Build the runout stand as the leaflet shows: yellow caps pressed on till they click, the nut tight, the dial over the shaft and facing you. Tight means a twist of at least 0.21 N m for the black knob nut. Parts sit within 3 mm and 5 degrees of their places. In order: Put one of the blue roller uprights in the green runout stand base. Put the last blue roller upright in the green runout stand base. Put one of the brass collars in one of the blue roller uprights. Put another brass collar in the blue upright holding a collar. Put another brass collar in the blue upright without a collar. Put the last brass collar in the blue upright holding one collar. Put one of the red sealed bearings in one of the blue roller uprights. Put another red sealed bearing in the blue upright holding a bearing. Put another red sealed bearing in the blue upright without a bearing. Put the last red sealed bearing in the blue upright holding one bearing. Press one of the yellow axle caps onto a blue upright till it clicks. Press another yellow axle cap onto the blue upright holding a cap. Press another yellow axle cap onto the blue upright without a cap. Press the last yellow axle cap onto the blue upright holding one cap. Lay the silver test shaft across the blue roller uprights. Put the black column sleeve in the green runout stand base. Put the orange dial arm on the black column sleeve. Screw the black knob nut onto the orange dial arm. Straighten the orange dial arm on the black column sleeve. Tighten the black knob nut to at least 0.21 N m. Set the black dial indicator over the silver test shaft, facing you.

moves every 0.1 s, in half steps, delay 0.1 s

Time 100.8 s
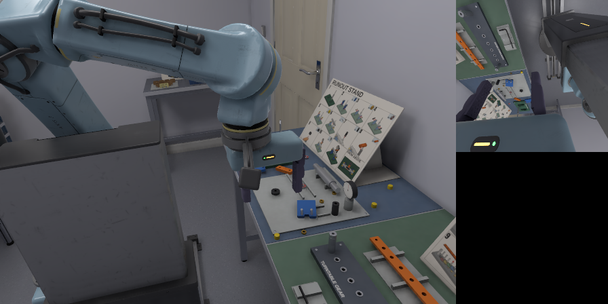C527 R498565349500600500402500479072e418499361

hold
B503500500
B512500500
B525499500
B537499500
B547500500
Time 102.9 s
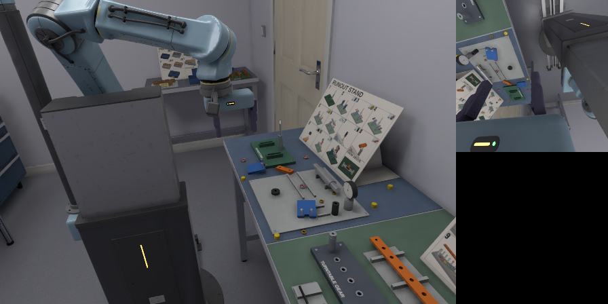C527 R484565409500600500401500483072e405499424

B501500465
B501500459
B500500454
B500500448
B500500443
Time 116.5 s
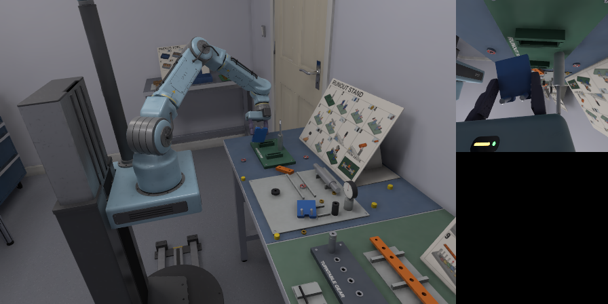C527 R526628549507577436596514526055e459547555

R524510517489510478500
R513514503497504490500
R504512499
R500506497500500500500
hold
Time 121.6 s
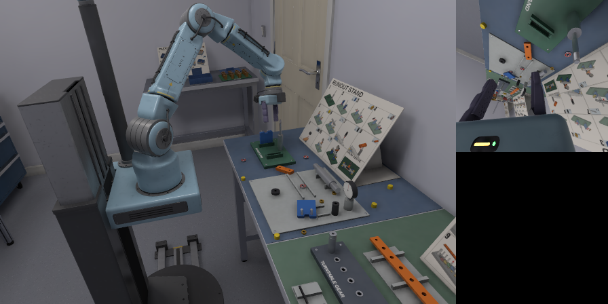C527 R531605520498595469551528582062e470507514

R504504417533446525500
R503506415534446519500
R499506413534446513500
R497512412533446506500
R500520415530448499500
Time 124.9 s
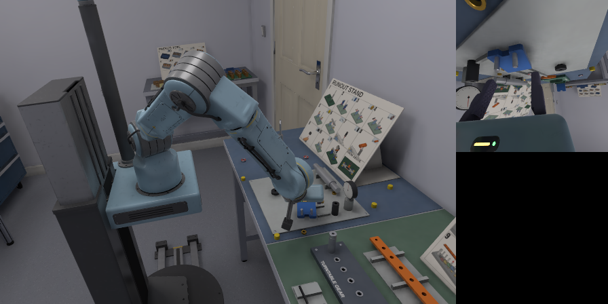C527 R534638437517580557402507519062e477531397

R505536512
R502526509
R501518504
R501512502
R501506502
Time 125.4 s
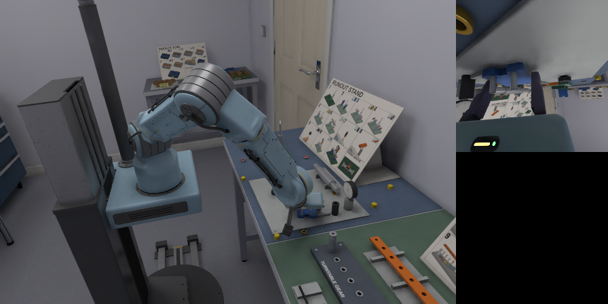C527 R535644438517581556402507520062e480536396

hold
hold
R500500500500500500482
hold
hold
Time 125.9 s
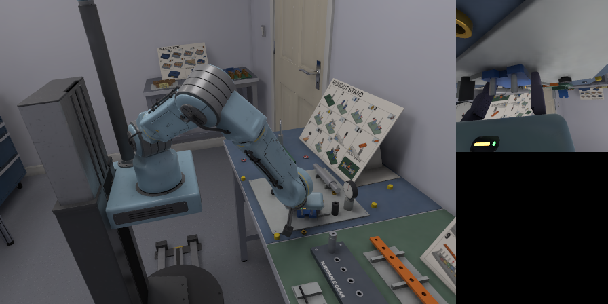C527 R535644438517581556402507520056e480537396

hold
hold
hold
R498496501
R498490501
R499478506503504503500
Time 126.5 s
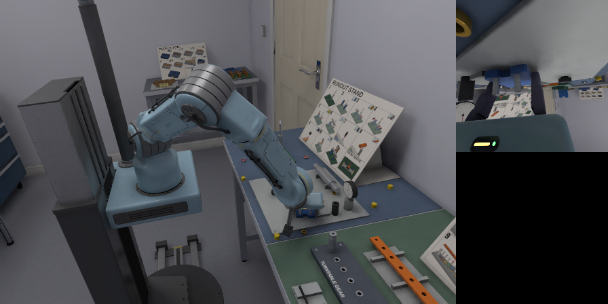C527 R535643439517581556402507520055e480536397

R500470513505508509500
R500468528508520519500
R500470544513534531500
R502472556516542541500
R502476563517544546500e533474556
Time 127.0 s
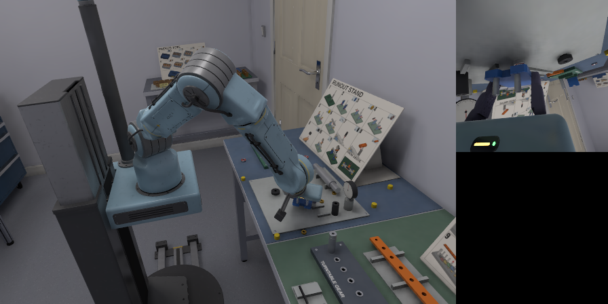C527 R535635448513579560411482542055e483528405

R502478568516548549500e534476560
R501476571516548549500e531476560
R501476571516546551500e531480560
R503476570515544553500
R503476570512544552500
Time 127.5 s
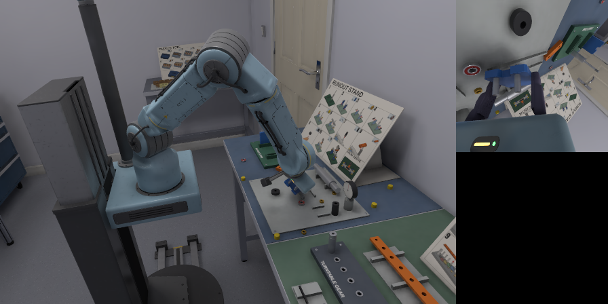C527 R535629466505573568455441567055e491523421

R502476568512544552500
R500480570510542554500
R499486571512540555500
R500492572510540556500
R501498571508540558500
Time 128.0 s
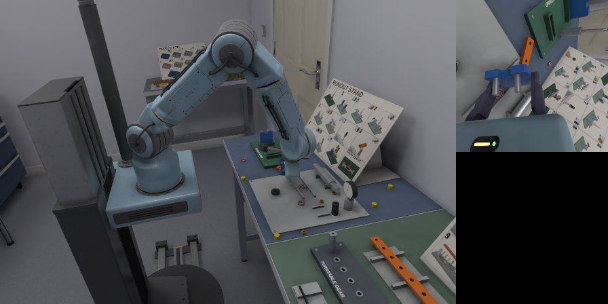C527 R535625486497566575518427566055e498520437

R501502571506540557500
R500504570506538557500
R500504570505538560500
R501502571505536560500
R500500572504534561500
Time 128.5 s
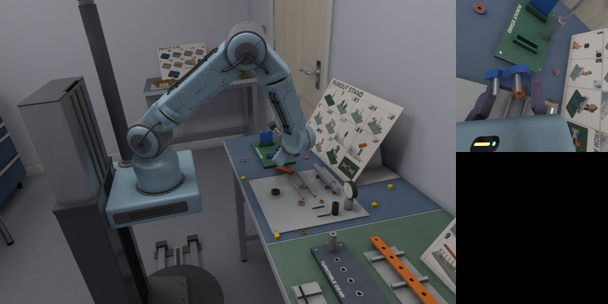C527 R536626505490558581574451545055e505523452

R499500568503534560500
R499504565501532558500
R500508560500528554500
R500512547500520541500
R498516533500512526500
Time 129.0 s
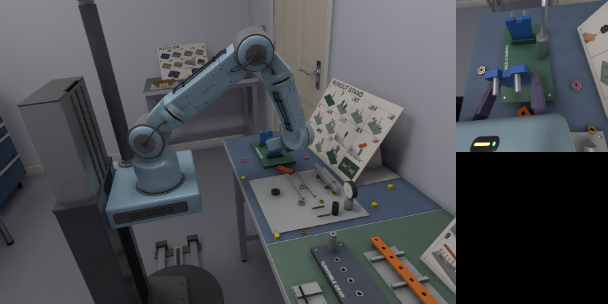C527 R535627522484551584598495521055e509528466

R500514518502506512500
R499512508
R498508501500500500500
R502502499
R502500499
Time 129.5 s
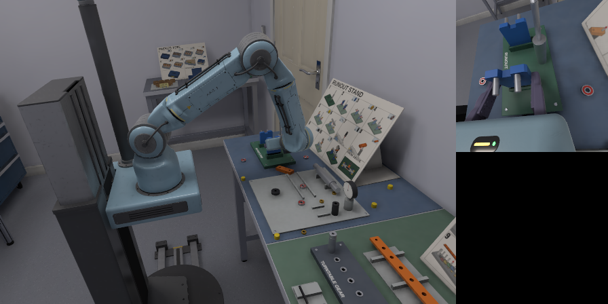C527 R535630524484550585598500519055e511531467

hold
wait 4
R503502500501500502500
R503504500
R501508502
R498508501
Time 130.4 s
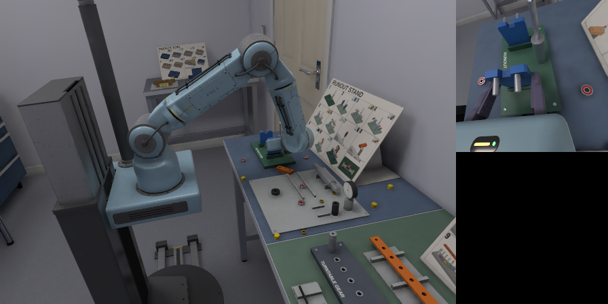C527 R536631524484549585598500519055e512532467

R498510501
R500510500
R500510500
R500510500
R500508500
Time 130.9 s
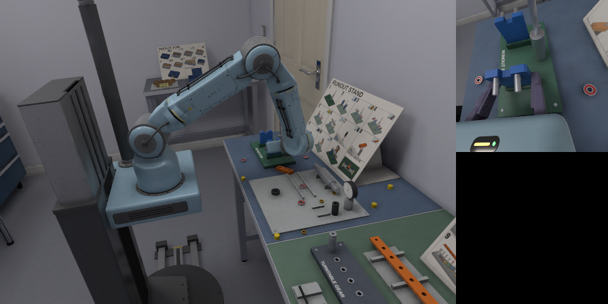C527 R536634524484549585598500519055e513534467

R501510502
R501510502
R501508502
R501504502
hold
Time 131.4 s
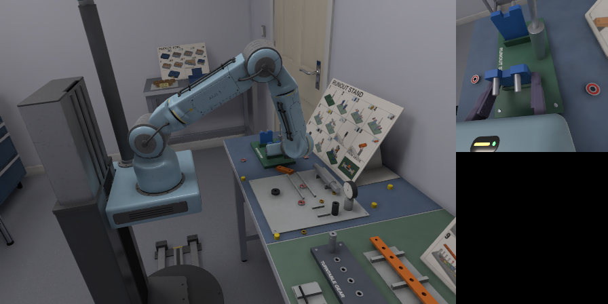C527 R536636524483549585598500519055e514536467

hold
R500500500
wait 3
R500500500500500500515
R500500500500500500506
R498502501
hold
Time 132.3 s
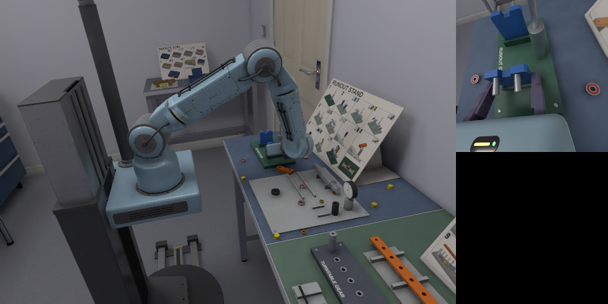C527 R536636524484549585598500519061e514536467

R500500500
R502500499
R503498497
R505498493
R505494488
